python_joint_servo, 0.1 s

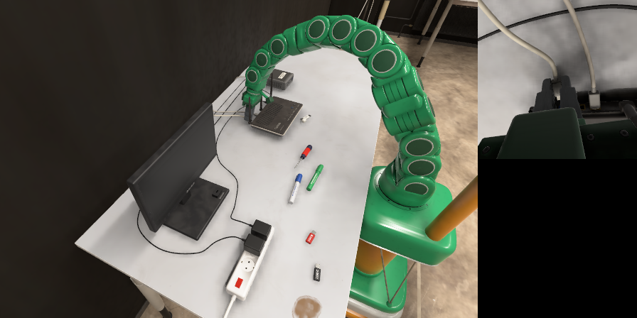R joints -5 13 18 19 -19 19 -7, 728 -116 25, 11 15 -98, -5 -99 -15, 12. Camera 328 800 764, 31 -63 -71, -90 -44 0
arm.servo_j([-0.092, 0.235, 0.306, 0.323, -0.329, 0.335, -0.114])
arm.gripper.move(0.012)

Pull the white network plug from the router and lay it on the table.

arm.servo_j([-0.109, 0.244, 0.305, 0.306, -0.318, 0.356, -0.121])
arm.gripper.move(0.000)
